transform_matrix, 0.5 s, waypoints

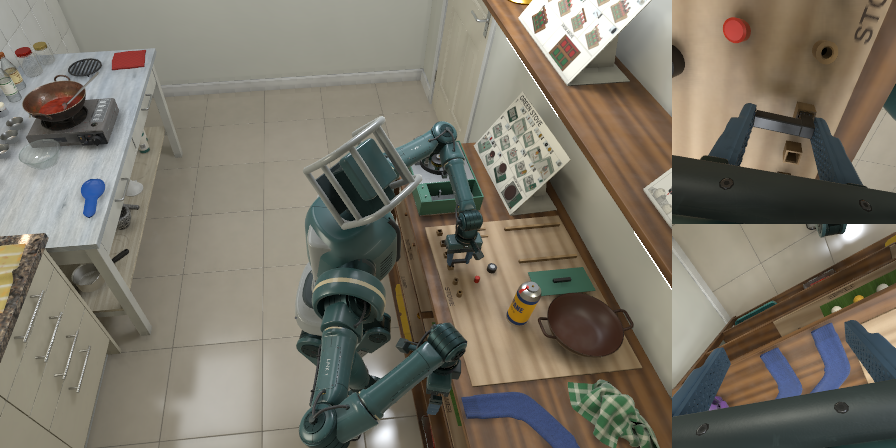R 271 -366 297, 0 0 -100, 0 100 0, 110. L 372 202 50, 0 0 -100, -97 -26 0, 52. Base. Camera 139 -852 1390, -12 65 -75, 99 16 -1
right matrix: -1.000 0.000 0.000 0.271 0.000 1.000 0.000 -0.366 0.000 0.000 -1.000 0.297; gripper: 0.110
left matrix: 0.255 -0.967 -0.003 0.372 -0.967 -0.255 0.003 0.202 -0.004 0.002 -1.000 0.050; gripper: 0.052
base: 0.000 0.000 0.000

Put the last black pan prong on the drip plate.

left matrix: 0.253 -0.967 0.001 0.372 -0.967 -0.253 0.005 0.201 -0.005 -0.002 -1.000 0.078; gripper: 0.042
